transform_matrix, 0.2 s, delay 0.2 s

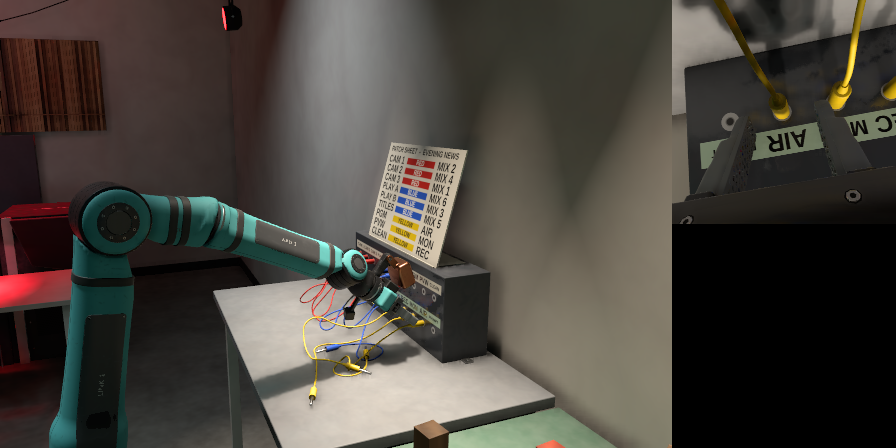R 765 308 94, 74 17 -65, -24 97 -1, 48. Camera 386 -944 604, 15 97 -20, 99 -16 -1
matrix: -0.634 -0.237 0.736 0.765 -0.161 0.971 0.175 0.308 -0.756 -0.007 -0.654 0.094; gripper: 0.048

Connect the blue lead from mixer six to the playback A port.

matrix: -0.692 -0.519 0.501 0.719 -0.427 0.855 0.296 0.321 -0.581 -0.009 -0.813 0.103; gripper: 0.057
